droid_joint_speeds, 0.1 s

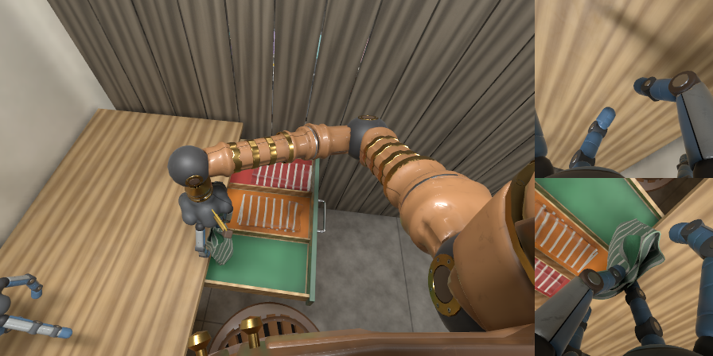R joints 24 60 -96 123 61 -101 31, 435 55 1032, 0 0 -100, 40 92 0, 0, tips 0 -11 182, 87 0 180, 0 9 183, -90 0 181. L joints 93 111 -142 129 69 -29 1, 343 556 997, 13 -6 -99, -79 60 -14, 44, tips 0 32 179, 146 0 157, 0 -32 179, -146 0 157. Torso joints 507. Base. Head -15 57. Camera 103 -14 1738, 52 -14 -84, -26 -97 0

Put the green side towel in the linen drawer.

[-0.05, -0.05, -0.11, -0.13, -0.11, 0.12, -0.03, 1.00, 0.000, 0.000, 0.000, 0.000, 0.000, 0.000, 0.000, 0.000, 0.000, 0.013, 0.000, -0.001, 0.00, 0.00, 0.00, 0.00, -0.01, 0.00, 0.01, 0.78, 0.000, 0.000, 0.000, 0.000, 0.000, 0.000, 0.000, 0.000, 0.000, 0.000, 0.000, 0.000, 0.002, 0.000, 0.000, 0.00, 0.00, 0.00]
